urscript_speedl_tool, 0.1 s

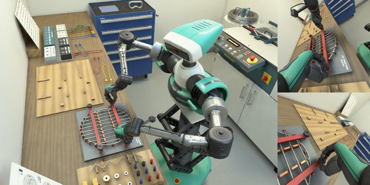R -152 903 1045, -1 100 -2, -76 1 65, 21, tips 14 30 123, 23 66 125, 6 65 124, -10 42 56, -22 41 51. L -48 902 743, 1 100 -1, 57 -1 -82, 20, tips 16 -30 124, 23 -64 124, 6 -66 125, -10 -43 56, -22 -42 51. Base. Camera 965, 1 63 78, 100 -1 0

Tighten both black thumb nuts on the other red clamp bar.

speedl(in_tool([0.000, 0.000, 0.000, -0.02, -0.02, 2.01]), a=5) # right
rq_move(240) # right
set_thumb([0.000, 0.000, 0.000]) # right
set_index([0.000, 0.000, 0.000]) # right
set_middle([0.000, 0.000, 0.000]) # right
set_ring([0.000, 0.000, 0.000]) # right
set_little([0.000, 0.000, 0.000]) # right
speedl(in_tool([0.000, 0.000, 0.000, 0.02, 0.00, 1.98]), a=5) # left
rq_move(243) # left
set_thumb([0.000, 0.000, 0.000]) # left
set_index([0.000, 0.000, 0.000]) # left
set_middle([0.000, 0.000, 0.000]) # left
set_ring([0.000, 0.000, 0.000]) # left
set_little([0.000, 0.000, 0.000]) # left
set_base([0.000, 0.000, 0.00])
